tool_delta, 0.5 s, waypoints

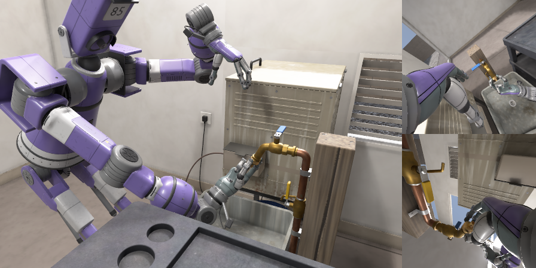R 163 409 794, 44 -88 -19, 53 8 84, 25, tips 9 28 123, 25 68 125, 5 68 125, -10 43 56. L 87 200 928, 3 100 3, -89 1 46, 96, tips 15 12 123, 21 -106 124, 4 -106 125, -13 -107 122. Camera 1296, 0 37 93, 100 -1 0

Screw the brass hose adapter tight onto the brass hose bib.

R502500496501500493518t505490501i499508500m501508500r500497509 L500500502500501500500
